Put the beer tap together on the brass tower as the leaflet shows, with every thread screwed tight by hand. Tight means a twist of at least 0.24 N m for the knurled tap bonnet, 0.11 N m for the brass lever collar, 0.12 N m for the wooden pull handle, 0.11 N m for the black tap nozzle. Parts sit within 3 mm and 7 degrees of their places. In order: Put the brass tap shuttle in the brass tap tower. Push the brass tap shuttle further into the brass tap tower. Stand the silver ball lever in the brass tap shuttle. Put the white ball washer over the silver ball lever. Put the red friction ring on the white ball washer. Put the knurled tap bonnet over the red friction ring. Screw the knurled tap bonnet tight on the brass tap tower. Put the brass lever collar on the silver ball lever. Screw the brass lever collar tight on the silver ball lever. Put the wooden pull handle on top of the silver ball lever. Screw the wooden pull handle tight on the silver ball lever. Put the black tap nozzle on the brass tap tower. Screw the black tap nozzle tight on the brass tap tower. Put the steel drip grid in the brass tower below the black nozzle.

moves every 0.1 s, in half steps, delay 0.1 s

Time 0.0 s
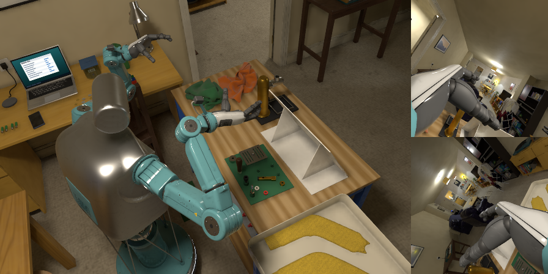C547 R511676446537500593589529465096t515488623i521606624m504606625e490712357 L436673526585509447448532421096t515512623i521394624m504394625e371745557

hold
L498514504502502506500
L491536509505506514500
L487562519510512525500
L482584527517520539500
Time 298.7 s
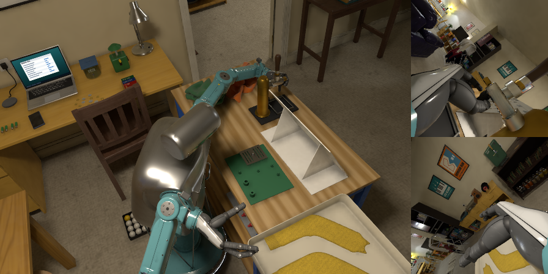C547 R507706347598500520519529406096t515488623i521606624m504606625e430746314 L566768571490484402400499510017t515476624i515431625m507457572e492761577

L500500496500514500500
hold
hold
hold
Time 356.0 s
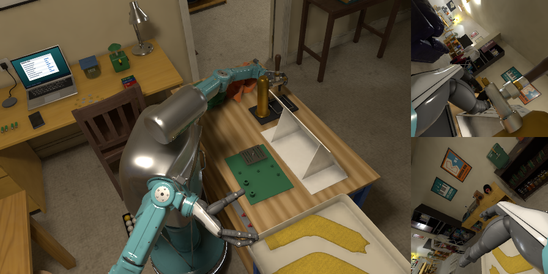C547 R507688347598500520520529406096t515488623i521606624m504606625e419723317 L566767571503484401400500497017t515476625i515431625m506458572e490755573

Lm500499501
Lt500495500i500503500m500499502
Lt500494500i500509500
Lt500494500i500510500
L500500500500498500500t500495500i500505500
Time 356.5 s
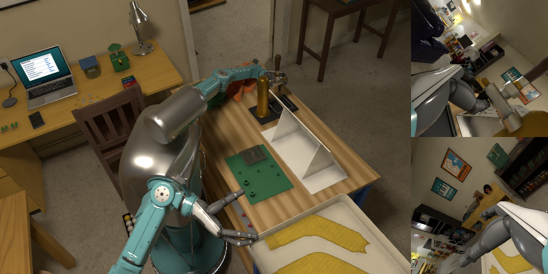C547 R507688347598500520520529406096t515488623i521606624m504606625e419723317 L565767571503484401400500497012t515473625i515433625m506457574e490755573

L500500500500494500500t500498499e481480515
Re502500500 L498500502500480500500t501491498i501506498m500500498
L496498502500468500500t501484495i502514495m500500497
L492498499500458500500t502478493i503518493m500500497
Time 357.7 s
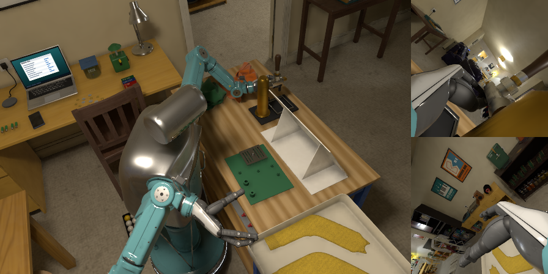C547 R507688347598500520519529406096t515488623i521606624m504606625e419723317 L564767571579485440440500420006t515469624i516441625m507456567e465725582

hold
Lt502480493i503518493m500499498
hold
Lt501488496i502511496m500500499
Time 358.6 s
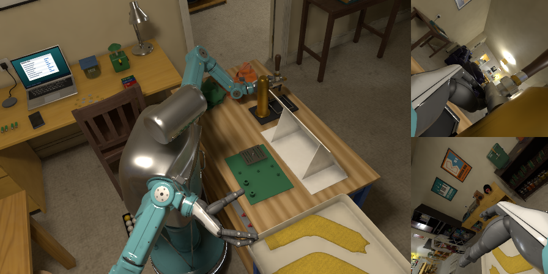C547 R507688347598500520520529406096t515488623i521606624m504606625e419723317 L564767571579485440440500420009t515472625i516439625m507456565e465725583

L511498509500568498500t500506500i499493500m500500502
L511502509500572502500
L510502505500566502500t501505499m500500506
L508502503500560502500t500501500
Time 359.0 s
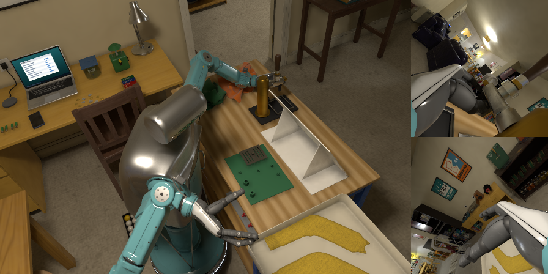C547 R507688347598500520520529406096t515488623i521606624m504606625e419723317 L565766571544484412411501455017t515477625i515432625m507456566e470732582

L508502505502554502500t500499500i500499500
L508504505502544502500t500498500m499500502
L508504503500536502500m499500502
L504502498500522502500
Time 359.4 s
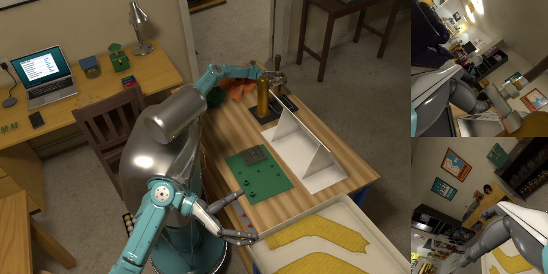C547 R507688347598500520520529406096t515488623i521606624m504606625e419723317 L565767572509484402400500491018t515476624i515431625m506457571e482749578

Lm500500502
Lm500500502
L500500502
hold
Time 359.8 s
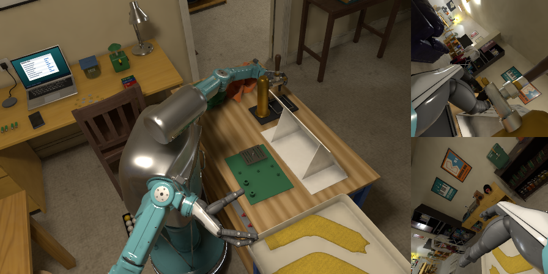C547 R507688347598500520520529406096t515488623i521606624m504606625e419723317 L565767571503485401400500497017t515476624i515431625m506457573e490755573

hold
Lt500496500i500505500
Lt500490500i501510500
L500500500500498500500t500497500i500503500
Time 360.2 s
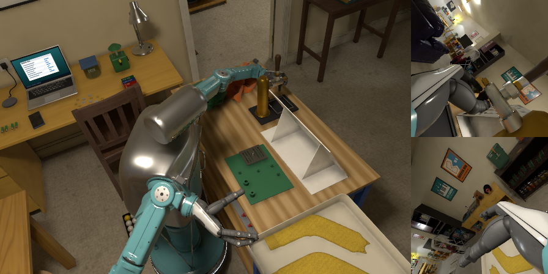C547 R507688347598500520520529406096t515488623i521606624m504606625e419723317 L566767571503485401400500497014t515474624i515433625m506457574e490755573

L500500500500496500500t501491498i501509498m500500498
L498500502500484498500t501484495i502513495m500500497
L494498502500470498500t502480493i503517493m500500497
L492498499500458500500i502513495m500500497
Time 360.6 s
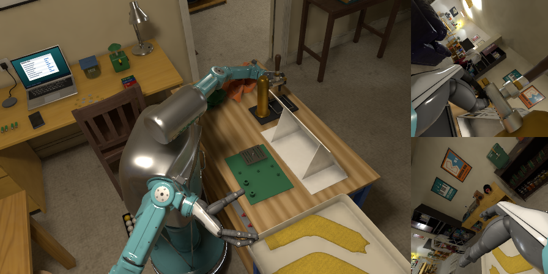C547 R507688347598500520520529406096t515488623i521606624m504606625e419723317 L565767571510484402401501489006t515470624i516441624m506457572e485753576

L492498499500448500500t502480493i502515494m500500497
L492498497500440500500t502481494m500500497
L490498495500432502500m500500497e457416507
Re500500500 L490498493500426500500m500500497e460438501
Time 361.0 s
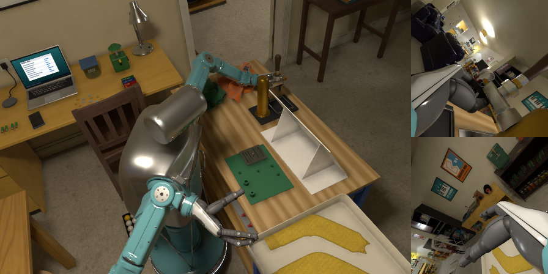C547 R507688347598499520520529406096t515488623i521606624m504606625e419723317 L565767571547484413412501452006t515470624i516441624m506457568e472734582

L490500493500432500500e468468502
L494500494500448502500m500500497e482486501
L496500496500468502500
hold
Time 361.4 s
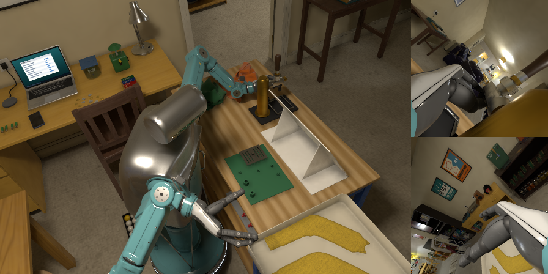C547 R507688347598500520519529406096t515488623i521606624m504606625e419723317 L564767571580485442441499419006t515469624i516441624m506457565e465725582

Lm500499498
L502500500500500498500
hold
hold
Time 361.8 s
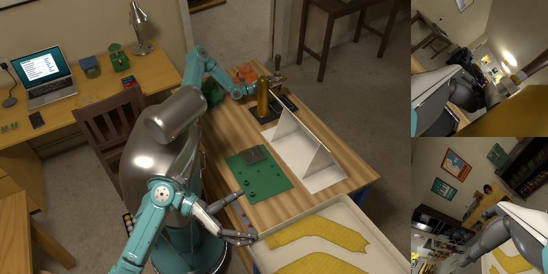C547 R507688347598500520520529406096t515488623i521606624m504606625e419723317 L564767571581485444443500418006t515469624i516441624m506456563e465725582

Lt502486496i502511496
L502500500500502500500t500496499i500503499
L502500502500506500500t500501500i500499500
L504500502500514500500t500501500i500499500
L508498505500538498500t500502500i500498500
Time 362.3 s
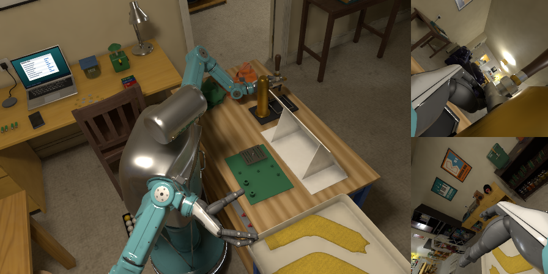C547 R507688347598500520520529406096t515488623i521606624m504606625e419723317 L564767571580485441441500420009t515471624i516439624m506456563e465725582

L512498507500564498500t500502500i500498500
L511500509500572500500t500503500i500497500
L510502507500566502500
L508502505500560502500t501501499
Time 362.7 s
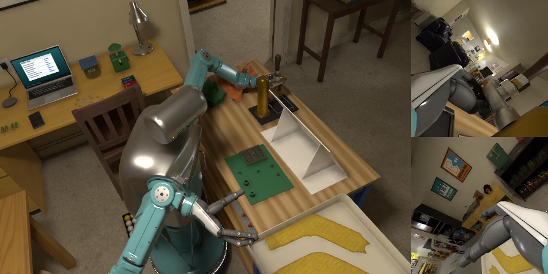C547 R507688347598500520520529406096t515488623i521606624m504606625e419723317 L565766571547484413412501452013t514474624i516437624m506456563e469730582

L508502505500556502500
L508502505502548502500t501501500i500499500m500501503
L508504505502540502500
L506502500500528502500t500500501i500498501m500501505
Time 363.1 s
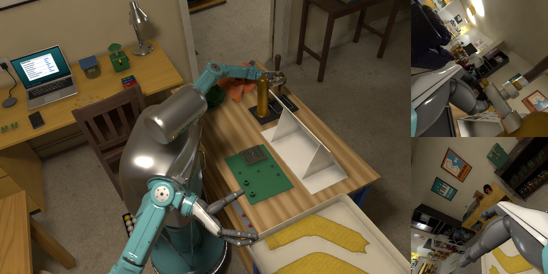C547 R507688347598500520520529406096t515488623i521606624m504606625e419723317 L565766572511485402401501489014t515475623i516435624m506456564e480748579

Li500497501m500500506
Lm500500503
L498500500i500498500m500500502
Lt500501500m500500502
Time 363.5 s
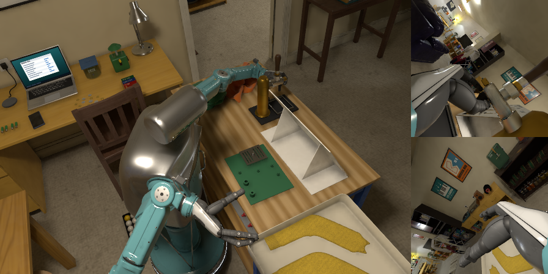C547 R507688347598500520520529406096t515488623i521606624m504606625e419723317 L565767571503484401400500497016t515475624i516432625m506457569e490755573

hold
Lt500497500i500501500m500500505
Lt500491500i500507500
Lt500498500i500502500
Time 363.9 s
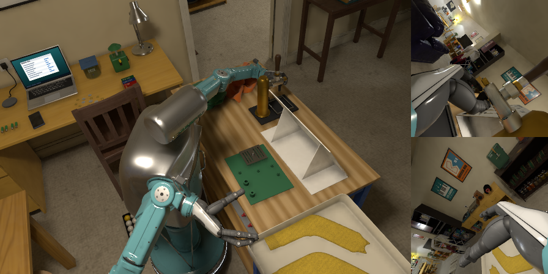C547 R507688347598500520520529406096t515488623i521606624m504606625e419723317 L566767571503484401400500497015t515474624i516432625m506457573e490755573

L500500500500498500500t500493498i500507498m500499499
L500500502500494500500t501486495i501511496m500500497
L498500502500484500500t501480493i502517494
L496500502500470500500t502482494i502513496m500500497
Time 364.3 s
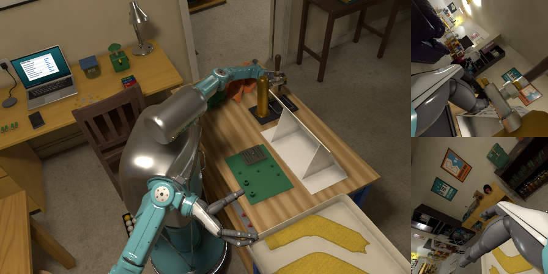C547 R507688347598500520520529406096t515488623i521606624m504606625e419723317 L565767571506484401400500494007t515470624i516440623m507457572e488754574

L494500502500460500500t502481494i502512496m500500497
L492498499500448500500i502513496m500500497
L492498497500440500500m500500497
L490498495500432500500m500500497e453414507
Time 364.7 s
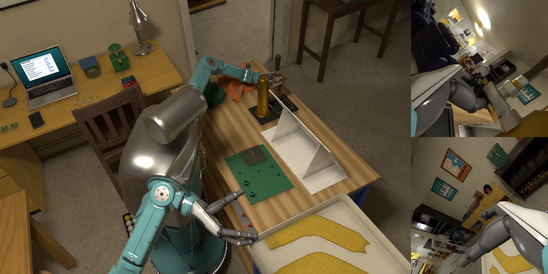C547 R507688347598499520520529406096t515488623i521606624m504606625e419723317 L565767571536484408407500464006t515469623i516440624m507457569e474739582

L490498493500424500500m500500497e456438503
L490500493500430502500
L494502494502446502500m500500497
L498502496502468502500
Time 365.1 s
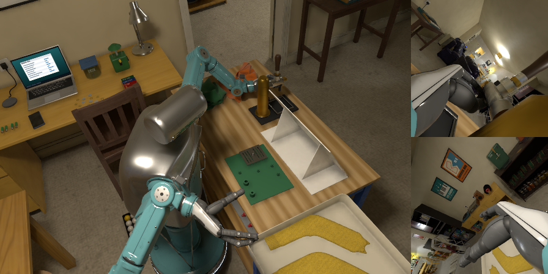C547 R507688347598500520519529406096t515488623i521606624m504606625e419723317 L564767571575484436435500424005t515469623i516440624m507457566e466725582

L500502498500486502500
L502500500500496500500m500499499
hold
hold
Lt501488497i502510497
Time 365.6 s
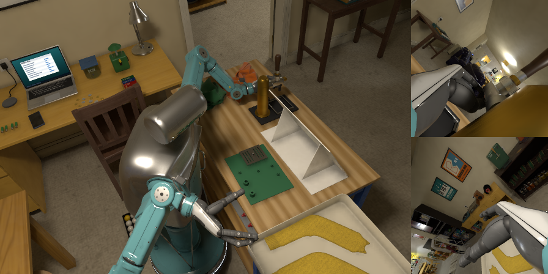C547 R507688347598500520520529406096t515488623i521606624m504606625e419723317 L564767571581485444443500418006t515469623i516440624m507456563e465725582

L502502502500502500500t500496499i500503499
L502500502500506500500t500501500i500499500
L504500502500514500500t500501500i500499500
L508498505500538498500t500502500i500498500
L511498509500564498500t500502500i500497500
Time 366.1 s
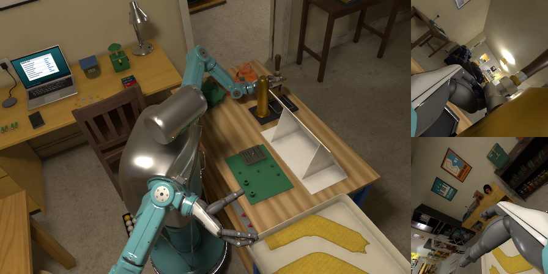C547 R507688347598500520520529406096t515488623i521606624m504606625e419723317 L564767571578485440439500421009t515471624i516439624m507456563e465725582

L513500509500572500500t501503500i500497500
L510502507500566502500
L508502505500560502500
L508502505500556502500t501500499
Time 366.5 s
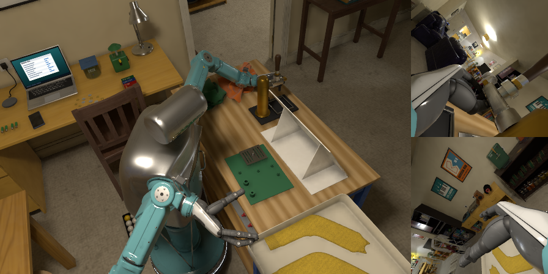C547 R507688347598500520520529406096t515488623i521606624m504606625e419723317 L565766571542484411410501457014t515475624i516436624m507456563e471734582

L508502503500548502500
L508504505500538502500t500499500
L506504500502528502500
hold
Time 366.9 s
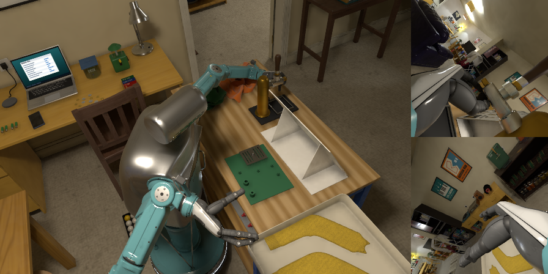C547 R507688347598500520520529406096t515488623i521606624m504606625e419723317 L565767572508484402400500492014t516474623i516435624m507456563e485752576

Lt500501500i500498500m500501505
Lt500501500
Li500497501m500500506
Lt500499501i500499501m499500508
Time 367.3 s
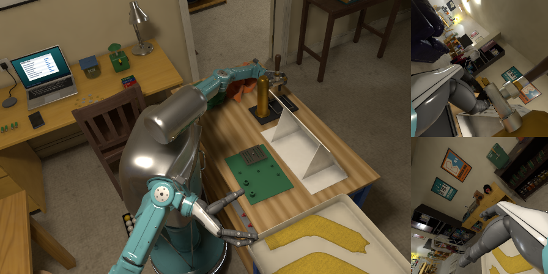C547 R507688347598500520520529406096t515488623i521606624m504606625e419723317 L565767571503485401400499497014t515474624i516434624m507457567e490755573

L500498500t500493501i500505501
Lt500499500i500501500
L500500500500498500500t500492498i500508498m500500499
L500500500500494500500t501486495i501514495m500500497
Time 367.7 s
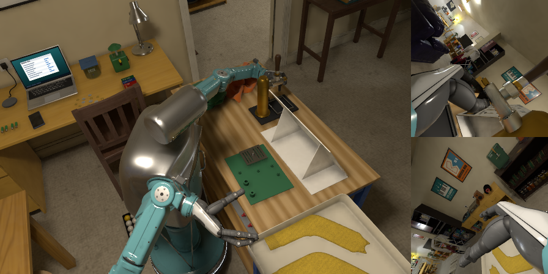C547 R507688347598500520520529406096t515488623i521606624m504606625e419723317 L565767571503485401400500497011t515472625i516435626m506457574e490755573

L498500502500484498500t502480494i503518494
L496500502500470498500m500500497
L492498501498460500500t502481494m500500497
L492496499498448500500i501514495m500500497
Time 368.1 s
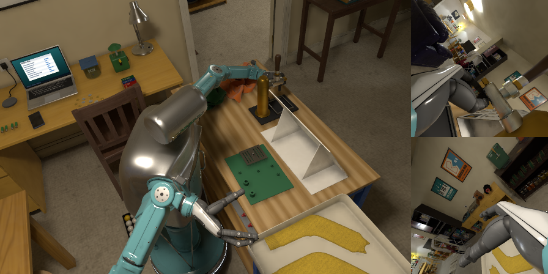C547 R507688347598500520520529406096t515488623i521606624m504606625e419723317 L565767571514485402401501486006t516470624i517441624m506457571e481749578

Re500500500 L492498497500440500500m500500497e449402516
L490498495500432500500m500500497e453416507
L488498493500426500500
L490500493500432502500m500500497
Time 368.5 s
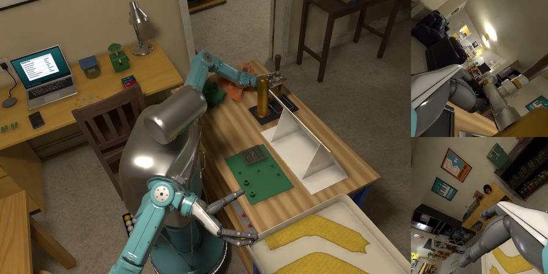C547 R507688347598499520520529406096t515488623i521606624m504606625e419723317 L565767571553483417415501447006t515470624i516441624m506457567e469730582

L494500494502448502500
L498500496502468500500
L500500498500486500500m500499498
hold
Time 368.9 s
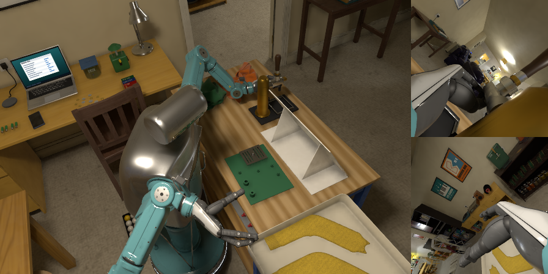C547 R507688347598500520519529406096t515488623i521606624m504606625e419723317 L564767571581485443442500418005t515469623i516440624m506457565e465724582

hold
Lt502488496i502510496
L502500502500502500500t500496499i500503499
L502500502500506500500t500501500i500499500m500500501
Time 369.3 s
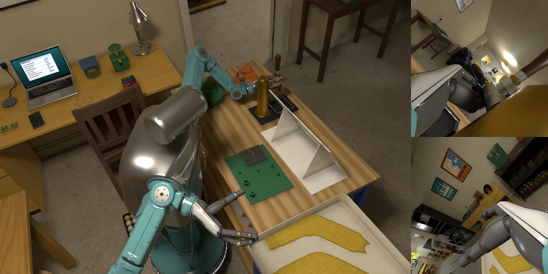C547 R507688347598500520520529406096t515488623i521606624m504606625e419723317 L564767571581485444443500418006t515469623i516440624m506456563e465724582

L504500502500514500500t500501500i500499500
L508498505500538498500t500501500i500498500
L512498507500564498500t500502500i500497500
L511500509500572500500t501503500i500496500
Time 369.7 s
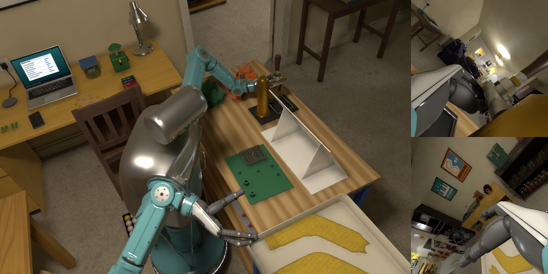C547 R507688347598500520520529406096t515488623i521606624m504606625e419723317 L565766571568484429428501431010t515472624i516438624m506456564e466725582

L510502507500566502500i500498500
L508502505500560502500i500499500
L508502505500558502500
L508502505500550502500
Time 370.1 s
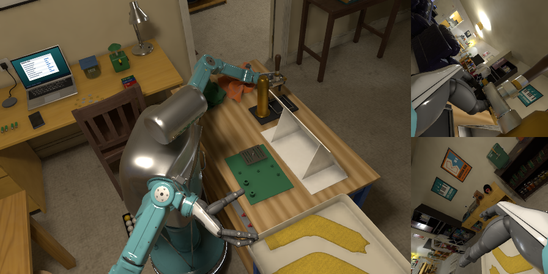C547 R507688347598500520520529406096t515488623i521606624m504606625e419723317 L565766571527484405404501472014t515474624i516435624m506455564e474738582

L508504505500540502500
L506502500500526502500
L502502498
Li500498500m500501504
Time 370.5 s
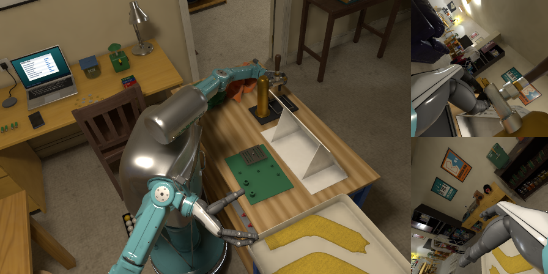C547 R508688347598500520520529406096t515488623i521606624m504606625e419723317 L566767571503484401400500497014t516475624i516435624m506455564e489755574

Lt499501501i499497501m500500506
Li499496501
Lt499498501i499500501m500500507
Lt500494500i500507500
